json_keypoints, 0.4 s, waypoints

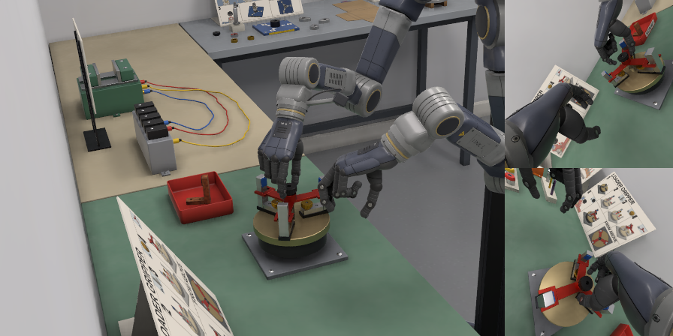R 496 112 1004, 0 0 -100, 64 77 0, 28, tips 15 17 125, 15 76 125, 6 44 74, -10 41 66, -21 39 60. L 430 297 1041, 25 6 -97, -89 42 -20, 46, tips 15 -16 125, 24 -77 125, 6 -77 125, -10 -40 66, -21 -39 59. Base. Camera 785 1346 1673, -15 -88 -44, -97 21 -8
{"right": {"points": [495.8, 112.3, 1124.2, 480.4, 93.5, 1004.3, 510.8, 130.1, 1004.1], "thumb": [15.1, 17.4, 124.5], "index": [15.4, 76.3, 125.2], "middle": [5.9, 43.7, 74.4], "ring": [-9.6, 40.6, 65.8], "little": [-21.4, 39.2, 59.6]}, "left": {"points": [400.8, 289.3, 1156.7, 401.1, 310.6, 1034.1, 459.8, 282.7, 1047.3], "thumb": [15.0, -15.9, 124.5], "index": [23.6, -77.2, 125.2], "middle": [6.5, -77.4, 125.1], "ring": [-9.6, -40.4, 65.7], "little": [-21.0, -39.3, 59.4]}, "base": [0.0, 0.0, 0.000]}

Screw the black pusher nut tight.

{"right": {"points": [494.5, 110.7, 1153.4, 474.0, 85.6, 1033.1, 516.9, 137.1, 1033.7], "thumb": [15.1, 4.5, 124.5], "index": [15.4, 89.1, 125.2], "middle": [5.8, 43.7, 74.6], "ring": [-9.6, 40.6, 65.9], "little": [-21.1, 39.0, 59.9]}, "left": {"points": [400.8, 289.3, 1156.8, 400.8, 310.7, 1034.0, 460.0, 282.6, 1047.4], "thumb": [15.1, -16.6, 124.5], "index": [23.3, -77.9, 125.7], "middle": [6.0, -77.0, 125.1], "ring": [-9.7, -40.9, 65.2], "little": [-21.1, -39.3, 59.2]}, "base": [0.0, -0.1, 0.000]}
